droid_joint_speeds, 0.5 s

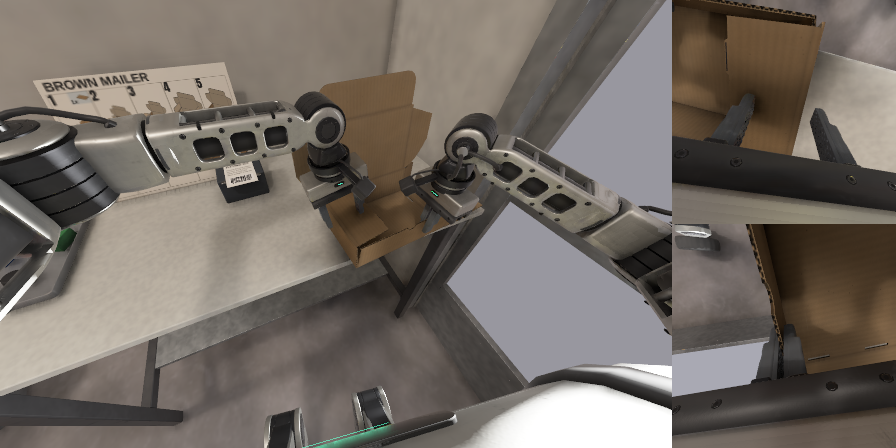R joints 41 56 -39 114 -112 104 -64, 403 -284 900, 4 1 -100, 96 28 4, 3. L joints 88 3 -91 80 89 -76 88, 440 -103 937, 4 -21 -98, -19 96 -21, 63. Torso joints 405. Base. Head -12 48. Camera 117 -17 1277, 66 -14 -74, -21 -98 0

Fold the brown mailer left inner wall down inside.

[0.00, 0.00, 0.00, 0.00, 0.00, 0.01, 0.00, 1.00, -0.06, -0.04, -0.06, -0.05, -0.05, 0.02, 0.03, 0.49, 0.000, 0.000, 0.000, 0.000, 0.00, 0.00]
